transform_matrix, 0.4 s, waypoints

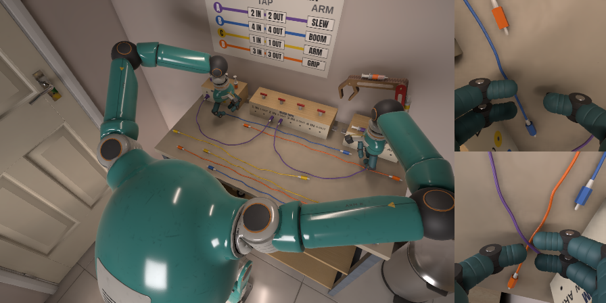R 516 -398 66, 7 -2 -100, 90 43 6, 6, tips 0 -12 129, 12 11 130, -12 11 131. L 523 146 65, 6 0 -100, -92 39 -5, 23, tips 0 20 130, 12 -19 131, -12 -19 130. Base. Camera -105 -336 826, 47 39 -79, 51 -85 -12
right matrix: -0.424 0.903 0.074 0.516 0.904 0.427 -0.024 -0.398 -0.053 0.057 -0.997 0.066; gripper: 0.006; thumb: 0.000 -0.012 0.129; index: 0.012 0.011 0.130; middle: -0.012 0.011 0.131
left matrix: -0.394 -0.917 0.059 0.523 -0.919 0.395 0.001 0.146 -0.024 -0.054 -0.998 0.065; gripper: 0.023; thumb: 0.000 0.020 0.130; index: 0.012 -0.019 0.131; middle: -0.012 -0.019 0.130
base: 0.000 0.000 0.000

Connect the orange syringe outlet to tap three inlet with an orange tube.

right matrix: 0.059 0.995 0.077 0.528 0.998 -0.059 -0.004 -0.530 0.000 0.077 -0.997 0.046; thumb: 0.000 -0.013 0.129
left matrix: 0.037 -0.997 0.069 0.538 -0.999 -0.038 -0.003 0.088 0.005 -0.069 -0.998 0.046; gripper: 0.022; thumb: 0.000 0.021 0.130; middle: -0.012 -0.019 0.131
